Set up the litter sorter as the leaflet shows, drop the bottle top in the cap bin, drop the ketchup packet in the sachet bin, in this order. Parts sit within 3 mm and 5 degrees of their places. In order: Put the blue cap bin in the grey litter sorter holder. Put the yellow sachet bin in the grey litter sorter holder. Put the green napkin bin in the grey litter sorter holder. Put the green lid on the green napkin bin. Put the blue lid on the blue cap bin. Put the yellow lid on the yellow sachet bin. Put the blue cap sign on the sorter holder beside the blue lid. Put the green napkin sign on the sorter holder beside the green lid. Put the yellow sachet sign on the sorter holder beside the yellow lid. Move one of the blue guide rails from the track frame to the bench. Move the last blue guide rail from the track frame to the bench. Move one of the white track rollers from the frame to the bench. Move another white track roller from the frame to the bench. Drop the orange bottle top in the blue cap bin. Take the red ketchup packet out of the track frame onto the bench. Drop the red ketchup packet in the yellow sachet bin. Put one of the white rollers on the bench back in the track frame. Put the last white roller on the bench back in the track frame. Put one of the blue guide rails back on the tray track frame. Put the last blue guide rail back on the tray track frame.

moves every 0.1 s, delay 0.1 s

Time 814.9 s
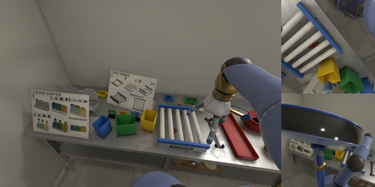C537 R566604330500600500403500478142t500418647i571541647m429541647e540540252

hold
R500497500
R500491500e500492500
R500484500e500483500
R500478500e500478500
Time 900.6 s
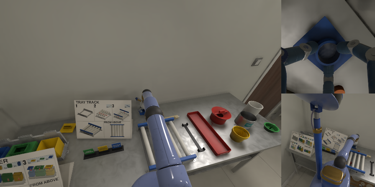C537 R505700443495597523589494546034t500475645i521512645m479514645e513615351

R500489499m514488492
R500488499
R500489500
hold
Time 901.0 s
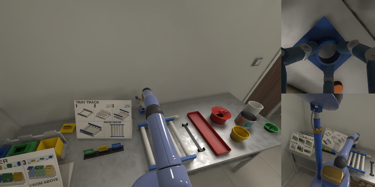C537 R505696442494597523589494546033t500475645i521512645m479513645e513611350

hold
hold
R502489496500499500500
R506477491500497500500
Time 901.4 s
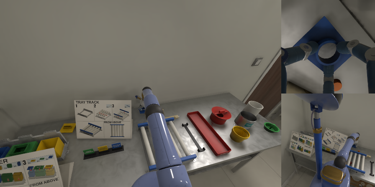C537 R505695442494597523589494546033t500475645i521512645m479513645e513609350

R511469481500494500500
R516467471499491499500i486495494m513487493
R518469463499489499500
R518472458499487499500
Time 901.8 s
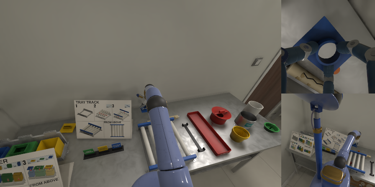C537 R511681431492597523582493557033t500474645i520512645m478513645e516585343

R516474455499486498500
R511475453499485498500
R504477453499484498500
R497479453498483498500
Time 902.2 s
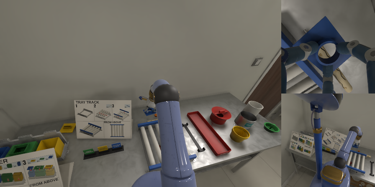C537 R516671413490597522570491571034t500474645i520512645m478512645e521564329

R489480454498483498500
R483481455499484499500
R476482456499484499500
R472482459499484498500
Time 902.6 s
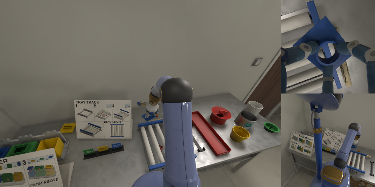C537 R510663393487597519550489586034t500474645i520512645m478512645e521552315

R469482463499485498500m515488492
R468483468499487499500
R471486476499490499500
R476490483499492500500
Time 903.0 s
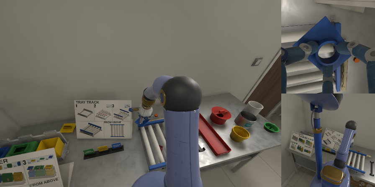C537 R497655378486598517531488594034t500475645i520512645m478512645e519545303

R486495491
hold
hold
R500500500
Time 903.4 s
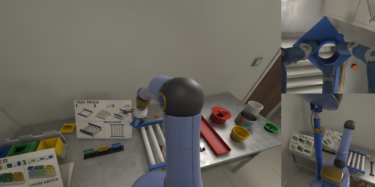C537 R492653375485598515526489596034t500475645i520512645m478512645e518545301

hold
Ri488493495m516489492 B500502500
B500506500
B500510500
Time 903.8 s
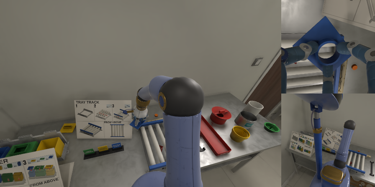C537 R491653375485598515526489596033t500475645i520512645m478513645e518545302

R499499500 B500515500
B500519500
B500523500
B500527500
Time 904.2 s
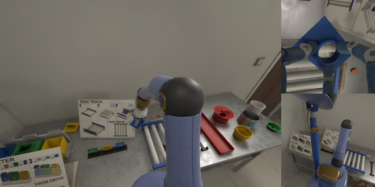C537 R491653375485598515526489596033t500475645i520512645m478513645e518545302

B500531500
B501535499
B501538499
B500541500
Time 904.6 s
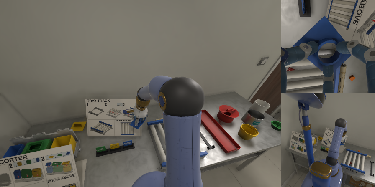C537 R491653375485598515526489596033t500475645i520512645m478513645e518545301

B500544500
B500547500
B500549500
B500551499
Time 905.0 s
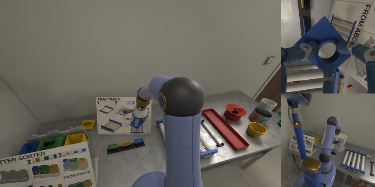C537 R491653375485598515526489596033t500475645i520512645m478513645e518545301

B500552499
R500500500 B500553500
B501555500
Rt499511496i487495494m515487492 B501556500
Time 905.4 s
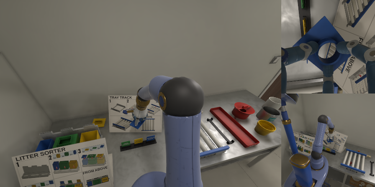C537 R491653375485598515526489596033t500475645i520512645m478513645e521545302

B500556500
B500555499
B500555499
B500554500
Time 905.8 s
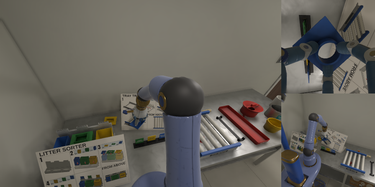C537 R491653375485598515526489596033t500474645i520512645m478512645e518545302

B500553500
B501552500
B501550499
B500547499
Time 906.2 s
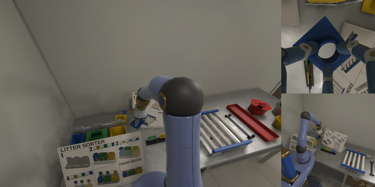C537 R492653375485598515526489596033t500474645i520512645m478512645e518545302

B500545500
B500542500
B500539500
B500536500
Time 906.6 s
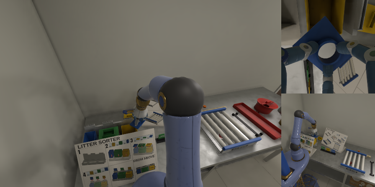C537 R491653375485598515526489596033t500474645i520512645m478512645e518545302

B500533500
B500529500
Rt499512496i488494494m516488491 B500525499
B500521499
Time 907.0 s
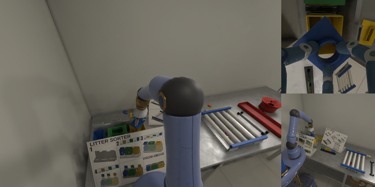C537 R492653375485598515526489596033t500474645i520512645m478512645e518545302

B500517500
B500513500
B500508500
hold
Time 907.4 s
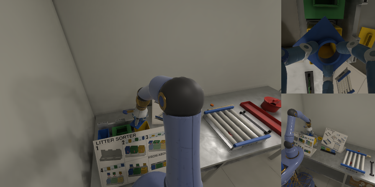C537 R492653375485598515526489596033t500474646i520512645m478512645e518545302

hold
hold
hold
R489500498500495500500
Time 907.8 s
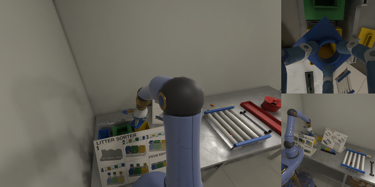C537 R491653375485598515526489596033t500474646i520512645m478512645e518545302

R476501496501490499500
R465503493501485499500
R457504491501482499500
R453503491501480499500
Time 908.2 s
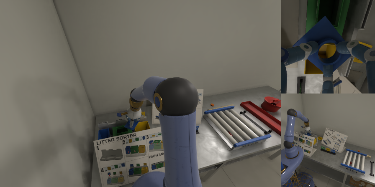C537 R477655372484598513505488599033t500474646i520512645m478512645e514546303

R451503490502479499500
R451503492502479499500
R451504493502480499500
R451505492502480500500
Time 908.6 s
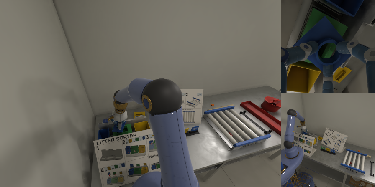C537 R456656368483598510474486595033t500474646i520512645m478512645e506550308

R453507491502480500500
R460510492502482500500
R467513494501486500500
R479514495501491500500t499512495i489494494
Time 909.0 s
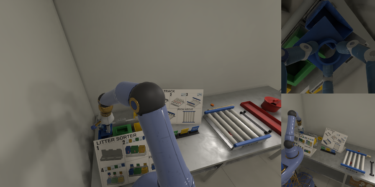C537 R438661365481598507450484585033t500474646i521512645m478512645e498556313

R489513497501495501500
R495508498500498501500
R498503499
hold
